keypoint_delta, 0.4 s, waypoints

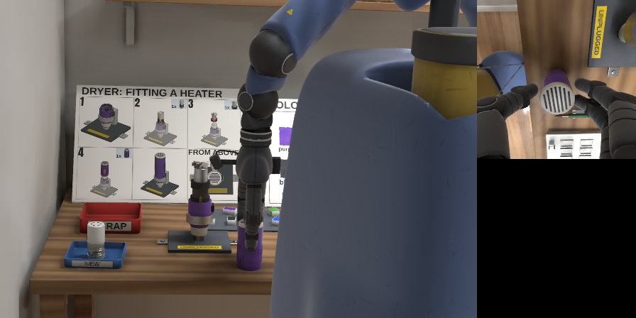R 45 513 1469, -1 100 1, -1 -1 100, 59, tips 0 -42 176, 15 39 177, -15 39 177. Camera 584, 1 24 97, 100 -4 0

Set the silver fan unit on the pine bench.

R491430510500499508500499495t500503501i500497501m500498501
